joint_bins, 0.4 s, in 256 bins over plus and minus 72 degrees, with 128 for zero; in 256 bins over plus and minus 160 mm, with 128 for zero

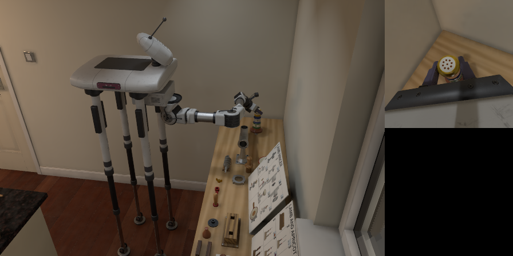R joints 10 93 -96 104 -132 58 67, 739 442 153, 56 50 -66, 67 -74 0, 46. Torso joints 662. Base. Camera 760 -1635 1235, -20 84 -51, 98 22 -3

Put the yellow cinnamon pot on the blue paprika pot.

128 127 127 128 127 128 128 84 128 128 128 128
